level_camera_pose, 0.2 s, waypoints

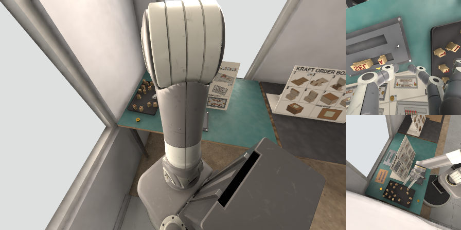R -1 594 529, 1 100 8, -87 -3 50, 22, tips 0 -24 176, 30 122 159, 0 22 178, -30 124 158. Base. Head -42 54. Camera 678, 0 81 59, 100 0 0
R500649382501600508413497550022t500500500i500500500m500500500r500500500 B500500500 E500500

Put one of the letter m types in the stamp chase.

R488649389506599513428495569022i500502499
